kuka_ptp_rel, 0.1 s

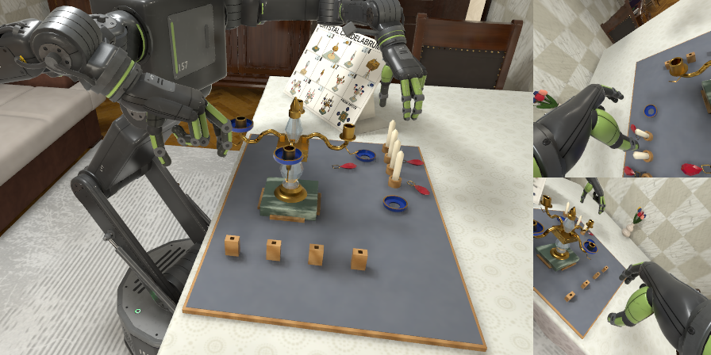R joints 72 102 -55 118 118 -58 -22, 373 -362 301, 14 11 -98, 77 61 18, 70, tips 15 4 124, 24 89 125, 6 89 125, -10 40 66, -21 39 60. L joints 85 48 -77 97 81 -56 10, 562 142 229, 9 -7 -99, -75 65 -11, 90, tips 15 4 124, 24 -100 126, 6 -102 125, -10 -41 66, -21 -39 60. Torso joints 393. Base. Camera 739 -794 616, -41 74 -54, 87 49 1

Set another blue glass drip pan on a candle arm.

R: PTP_REL {A1 0.20, A2 -0.14, A3 0.46, A4 -0.17, A5 0.08, A6 -0.58, A7 0.26}
R: GRIP(70.1)
L: PTP_REL {A1 1.33, A2 -3.22, A3 -2.63, A4 -3.59, A5 0.82, A6 0.32, A7 -0.31}
L: GRIP(82.5)
L: SET_index({index_x -0.1, index_y 2.5, index_z 0.6})
L: SET_middle({middle_x 0.0, middle_y 2.7, middle_z -0.3})
SET_torso({t1 -2.9})
